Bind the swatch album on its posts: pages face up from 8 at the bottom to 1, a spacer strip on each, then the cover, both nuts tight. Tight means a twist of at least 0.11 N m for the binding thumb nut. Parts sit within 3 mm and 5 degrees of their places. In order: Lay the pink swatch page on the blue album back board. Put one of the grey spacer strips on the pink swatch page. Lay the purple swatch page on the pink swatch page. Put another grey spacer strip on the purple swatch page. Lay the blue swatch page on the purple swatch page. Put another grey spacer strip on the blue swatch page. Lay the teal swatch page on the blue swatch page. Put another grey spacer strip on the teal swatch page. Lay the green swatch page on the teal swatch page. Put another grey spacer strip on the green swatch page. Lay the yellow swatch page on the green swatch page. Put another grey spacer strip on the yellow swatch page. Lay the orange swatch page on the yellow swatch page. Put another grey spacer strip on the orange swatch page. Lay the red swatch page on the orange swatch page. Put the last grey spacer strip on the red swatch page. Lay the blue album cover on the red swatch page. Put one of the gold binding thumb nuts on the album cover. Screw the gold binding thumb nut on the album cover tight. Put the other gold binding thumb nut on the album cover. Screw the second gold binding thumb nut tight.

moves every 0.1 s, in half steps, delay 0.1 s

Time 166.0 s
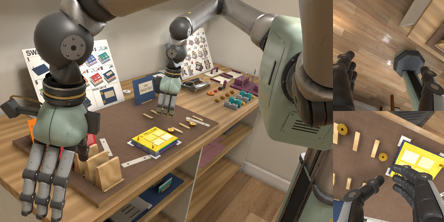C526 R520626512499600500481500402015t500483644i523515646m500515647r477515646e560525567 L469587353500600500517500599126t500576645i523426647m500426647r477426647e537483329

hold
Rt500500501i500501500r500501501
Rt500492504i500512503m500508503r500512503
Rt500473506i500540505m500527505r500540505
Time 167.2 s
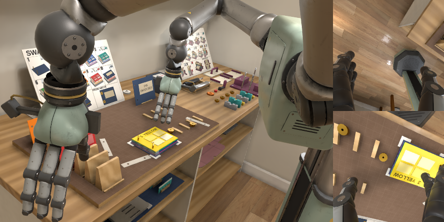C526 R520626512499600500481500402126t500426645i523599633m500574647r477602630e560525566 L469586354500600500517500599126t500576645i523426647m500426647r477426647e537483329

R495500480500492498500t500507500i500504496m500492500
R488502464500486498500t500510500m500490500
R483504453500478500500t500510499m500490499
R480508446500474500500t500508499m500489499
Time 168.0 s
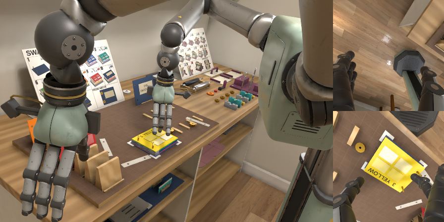C526 R513629493500600500511500401091t500442645i523598633m500551646r477601630e543524554 L469587354500600500517500599126t500576645i523426647m500426647r477426647e537483329

R479512443500474500500t500508500m500488492
R479518441500472500500t500509500m500489488
R478520441498472501500t500509498m500490488
R479520443498472501500t500509495m500490492
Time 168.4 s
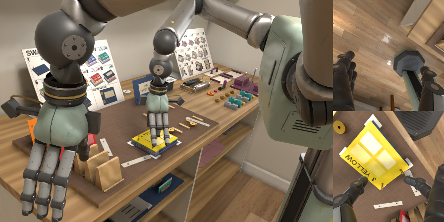C526 R508632480501600500531500405067t500450645i523598633m500535637r477601630e532525542 L469587353500600500517500599126t500576645i523426647m500426647r477426647e537483329

R480520450500474500500t500509492m500490496
R478522447500474500500t500509489m500491499e467508442
R478524447500472502500t500510488
R479524452500474502500t500510491
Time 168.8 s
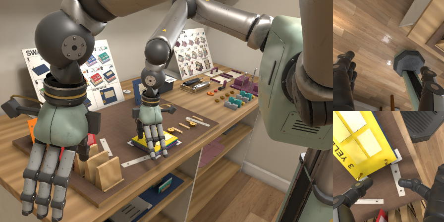C526 R502638468501600500550499413044t500463636i523598633m500524631r477601630e524528530 L469587353500600500517500599126t500576645i523426647m500426647r477426647e537483329

R480526454498476500500t500508495
R486532466498482500500t500507499
R493534478500488502500t500506500
R498530491500494502500i500502498
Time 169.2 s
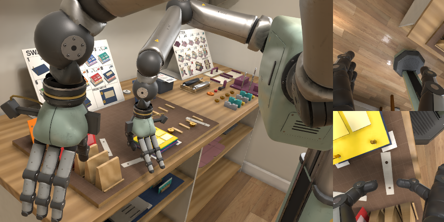C526 R498644459501600500564499423032t500472629i523598633m500522631r477601630e519532519 L469587353500600500517500599126t500576645i523426647m500426647r477426647e537483329

R500520500t500503500
Ri500505496
R504502501
hold
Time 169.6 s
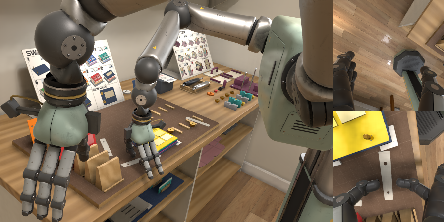C526 R498648458501600500565499424028t500476629i523598633m500522631r477601630e518536517 L469587353500600500517500599126t500576645i523426647m500426647r477426647e537483329

hold
Ri500502498
hold
R503498505
Ri500502498
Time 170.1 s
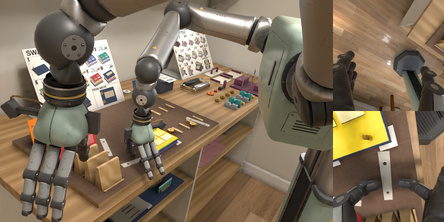C526 R498648458501600500565499424028t500476629i523601631m500522631r477601630e518536517 L469587353500600500517500599126t500576645i523426647m500426647r477426647e537483329

hold
Ri500503497
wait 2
R501506502
R501512502
R502510500
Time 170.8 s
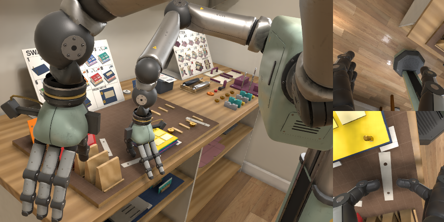C526 R498649458501600500565499424028t500476629i523601631m500522631r477601630e519536517 L469587353500600500517500599126t500576645i523426647m500426647r477426647e537483329

Rt500502500i500502498m500498500
R502502500t500505500m500495500
hold
Rm500495500
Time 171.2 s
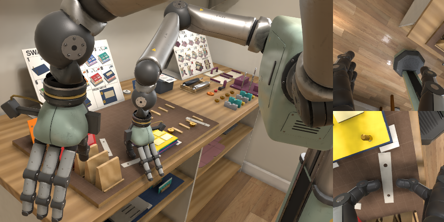C526 R498650458501600500565499424025t500477629i523600632m500520630r477601630e518537517 L469587353500600500517500599126t500576645i523426647m500426647r477426647e537483329

Rt500503500m500495500
Rm500495500
Rt500503500
Rt500503500
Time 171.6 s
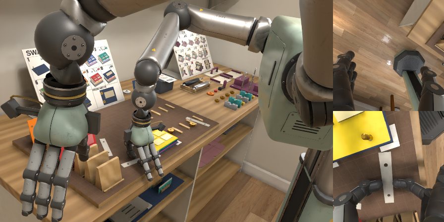C526 R498650458500600500565499424015t500481628i523600632m500514630r477601630e518537517 L469587353500600500517500599126t500576645i523426647m500426647r477426647e537483329

R504500501t500499500
R504496501t500501499i500501499m500495498r500499500
R503492503500502500500t500504498i500498502m500492496r500496503
R504476507500516500500t500505497i500495504m500492495r500493505
R505462514500534500500t500507497i500493505m500491495r500494505
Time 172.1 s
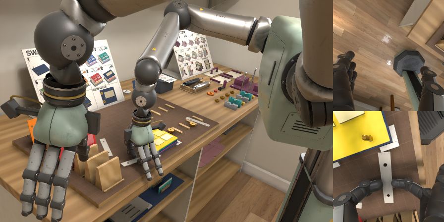C526 R498649459501600500563499422014t500481629i523598633m500512630r477596635e518537517 L469587353500600500517500599126t500576645i523426647m500426647r477426647e537483329

R508452525500560500500i500493505r500496503e513480532
R512446536502580500500i500493505e517476539
R513450547502592499500i500493504r500499501e521482547
R512458552502598499500
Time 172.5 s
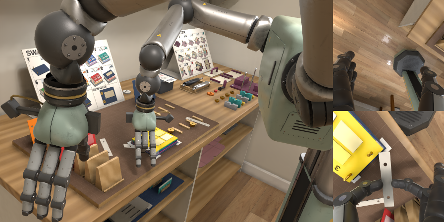C526 R500638465500600500518500402014t500481629i523590639m500512630r477590639e521532524 L469587353500600500517500599126t500576645i523426647m500426647r477426647e537483329

R513476555502596500500
R516494553502588500500i500495502r500499501
R515508541502566499500i500494503m500491496
R510516525502540499500
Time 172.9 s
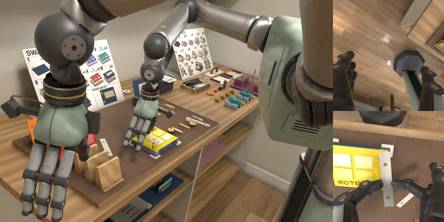C526 R502635476501600501451502413014t500481629i523583642m500512630r477589640e527533536 L469587354500600500517500599126t500576645i523426647m500426647r477426647e537483329

R505514514502520500500i500495502
R503508505
hold
hold
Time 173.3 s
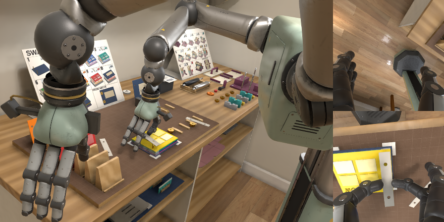C526 R503637478502600502440503420013t500482629i523577645m500513631r477589640e528535539 L469587353500600500517500599126t500576645i523426647m500426647r477426647e537483329

hold
R502498500497500497500
R502500500494500492500
R501502502491502487500e504500509
R501502502489502485500
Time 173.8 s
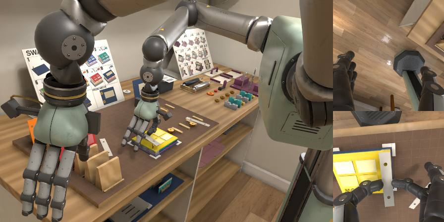C526 R503637478504600500441502419013t500482629i523577645m500513631r477589640e529536539 L469587353500600500517500599126t500576645i523426647m500426647r477426647e537483329

R501502502491502487500
R504504501492502492500
R504506501495500495500
R504506501499500498500
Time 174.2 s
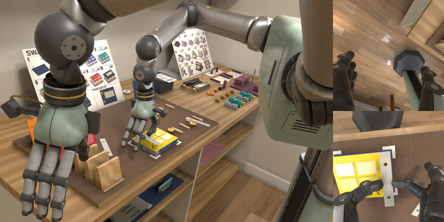C526 R503638478513599493440502420013t500482629i523577645m500513631r477589640e530537541 L469587353500600500517500599126t500576645i523426647m500426647r477426647e537483329

R502504500
R501504502
hold
hold
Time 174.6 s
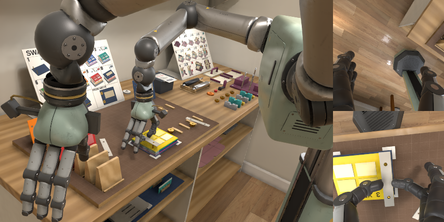C526 R503640478515599492440502420013t500482629i523577645m500513631r477589640e529538541 L469587353500600500517500599126t500576645i523426647m500426647r477426647e537483329

R502498500
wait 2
R502504500
R501510502
R501514502
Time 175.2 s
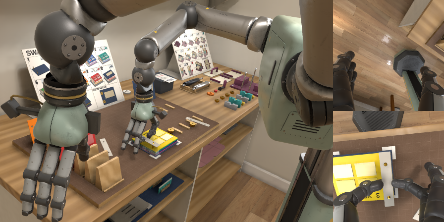C526 R503640478515599492440503420013t500482629i523577645m500513631r477589640e529538540 L469587353500600500517500599126t500576645i523426647m500426647r477426647e537483329

R502516500
R502512500t500507497m500490495
R502506500t500505498m500492496
R502502500t500502499m500497499
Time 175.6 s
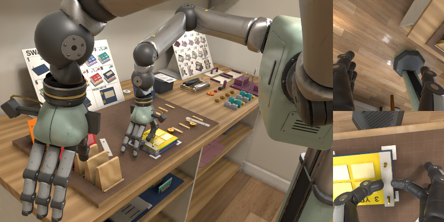C526 R503643478515599492440503420012t500482629i523577645m500512631r477589640e529540540 L469587353500600500517500599126t500576645i523426647m500426647r477426647e537483329

Rt500499500m500501500
hold
Rt500498500m500501500
Rt500497500i500503499m500503500r500502499
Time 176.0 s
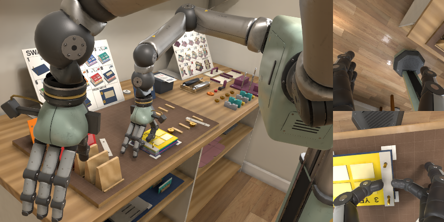C526 R503644478515599492440503420013t500482629i523577645m500513631r477589640e529540540 L469587353500600500517500599126t500576645i523426647m500426647r477426647e537483329

Rt500495500i500514493m500507500r500507495
Rt500492500i500517491m500510499r500510493
Rt500491500i500516490m500511500
Rt500494500i500513491m500508500r500507494
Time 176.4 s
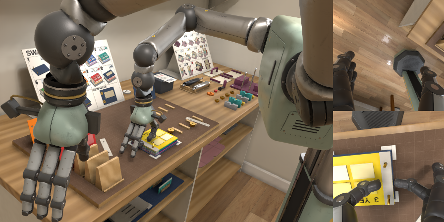C526 R503644478515599492440503420026t500476629i523591638m500520630r477595636e529540540 L469587353500600500517500599126t500576645i523426647m500426647r477426647e537483329

Rt500497500i500509493r500507494
Ri500506495
Rr500504496
Rr500502498
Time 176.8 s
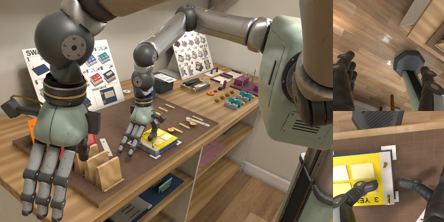C526 R503644478515599492440502420036t500472629i523601630m500526631r477601631e529540540 L469587353500600500517500599126t500576645i523426647m500426647r477426647e537483329

Ri500501499r500502498
R504490501
R504478501501500502500
R502460500506500510500
